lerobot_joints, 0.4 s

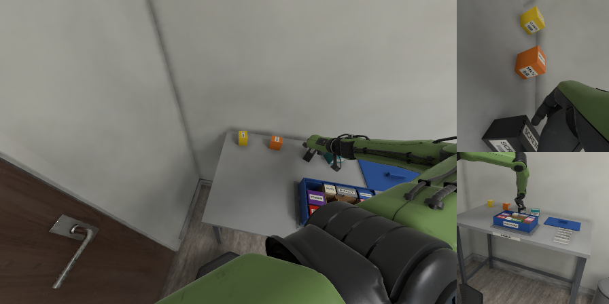R joints -43 84 82 2 47, 396 -612 62, 21 -46 -86, 91 41 0, 31, tips 15 15 124, 15 78 125, 6 43 74, -10 40 66. Torso joints 754. Base. Head -25 52. Camera 118 -32 682, 56 -26 -79, -42 -91 0
{"j1.pos": -43.2, "j2.pos": 84.3, "j3.pos": 81.7, "j4.pos": 1.5, "j5.pos": 46.8, "grip.pos": 32, "thumb_x.pos": 15.4, "thumb_y.pos": 15.4, "thumb_z.pos": 124.2, "index_x.pos": 15.3, "index_y.pos": 78.5, "index_z.pos": 125.0, "middle_x.pos": 6.2, "middle_y.pos": 43.5, "middle_z.pos": 74.0, "ring_x.pos": -9.8, "ring_y.pos": 40.3, "ring_z.pos": 65.9, "t1.pos": 754.1, "forward.pos": 0.0, "left.pos": 0.0, "turn_left.pos": 0.0, "pan.pos": -25.1, "tilt.pos": 52.1}

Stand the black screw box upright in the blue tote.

{"j1.pos": -43.1, "j2.pos": 84.0, "j3.pos": 81.6, "j4.pos": 1.6, "j5.pos": 46.6, "grip.pos": 24, "thumb_x.pos": 15.4, "thumb_y.pos": 20.4, "thumb_z.pos": 124.2, "index_x.pos": 15.3, "index_y.pos": 73.5, "index_z.pos": 125.0, "middle_x.pos": 5.9, "middle_y.pos": 43.5, "middle_z.pos": 73.3, "ring_x.pos": -10.0, "ring_y.pos": 40.3, "ring_z.pos": 65.8, "t1.pos": 754.3, "forward.pos": 0.0, "left.pos": 0.0, "turn_left.pos": 0.0, "pan.pos": -25.0, "tilt.pos": 52.1}
